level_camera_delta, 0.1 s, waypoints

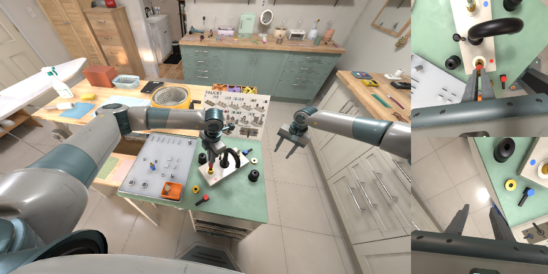R 416 659 472, 0 100 0, -73 0 69, 54. L 28 617 400, 0 100 0, 54 0 -84, 8. Base. Head 10 48. Camera 777, 0 75 67, 100 0 0

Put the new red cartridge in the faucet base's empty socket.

R499500500500500500500 L502508500500501499492 B500500499
